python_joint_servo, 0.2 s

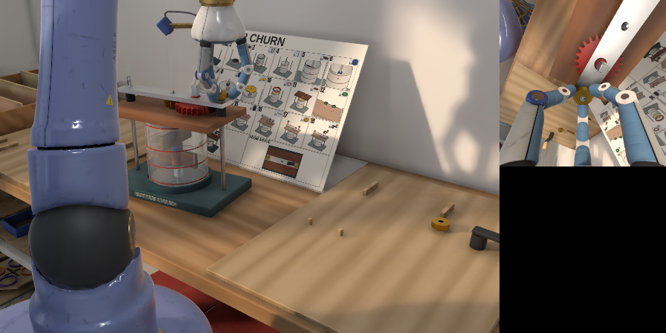R joints -45 16 -29 86 7 80 8, 470 169 214, 0 0 -100, 99 14 0, 24, tips 0 -20 146, 18 9 146, -17 10 146. Torso joints 469. Base. Camera -228 -477 475, 71 59 -39, 64 -77 -1
arm.servo_j([-0.792, 0.279, -0.504, 1.496, 0.131, 1.403, 0.140])
arm.gripper.move(0.024)
arm.move_thumb(0.000, -0.020, 0.146)
arm.move_index(0.018, 0.009, 0.146)
arm.move_middle(-0.017, 0.010, 0.146)
torso.move(0.469)
base.move(0.000, 0.000, 0.000)

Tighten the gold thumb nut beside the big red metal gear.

arm.servo_j([-0.816, 0.283, -0.537, 1.496, 0.142, 1.405, 0.403])
arm.gripper.move(0.009)
arm.move_thumb(0.000, -0.011, 0.143)
arm.move_index(0.007, 0.003, 0.141)
arm.move_middle(-0.007, 0.005, 0.142)
